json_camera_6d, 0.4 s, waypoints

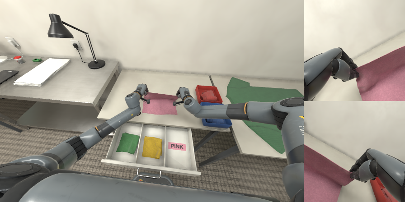R 201 -47 784, -10 16 98, 13 -98 17, 0, tips 15 40 124, 24 49 124, 6 48 125, -14 43 57. L -41 -68 797, 25 19 95, -9 98 -18, 0, tips 16 -39 124, 24 -50 125, 6 -48 125, -14 -43 56. Base. Head 6 50. Camera 1485, 0 -64 -77
{"right": {"position": [0.201, -0.047, 0.784], "rotation": [-0.986, -0.144, -0.082, 0.129, -0.976, 0.173], "gripper": 0.000, "thumb": [0.015, 0.040, 0.124], "index": [0.024, 0.049, 0.124], "middle": [0.006, 0.048, 0.125], "ring": [-0.014, 0.043, 0.057]}, "left": {"position": [-0.041, -0.068, 0.797], "rotation": [0.964, 0.038, -0.262, -0.087, 0.980, -0.178], "gripper": 0.000, "thumb": [0.016, -0.039, 0.124], "index": [0.024, -0.050, 0.125], "middle": [0.006, -0.048, 0.125], "ring": [-0.014, -0.043, 0.056]}, "base": [0.000, 0.000, 0.000], "head": [0.104, 0.874]}

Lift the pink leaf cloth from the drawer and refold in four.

{"right": {"position": [0.197, 0.018, 0.789], "rotation": [-0.988, -0.130, -0.083, 0.122, -0.988, 0.095], "gripper": 0.000, "thumb": [0.019, 0.062, 0.116], "index": [0.023, 0.039, 0.120], "middle": [0.006, 0.039, 0.119], "ring": [-0.013, 0.043, 0.057]}, "left": {"position": [-0.045, -0.001, 0.803], "rotation": [0.963, 0.051, -0.265, -0.079, 0.992, -0.097], "gripper": 0.000, "thumb": [0.019, -0.061, 0.116], "index": [0.023, -0.037, 0.120], "middle": [0.006, -0.039, 0.119], "ring": [-0.013, -0.042, 0.057]}, "base": [0.000, 0.000, 0.000], "head": [0.104, 0.874]}
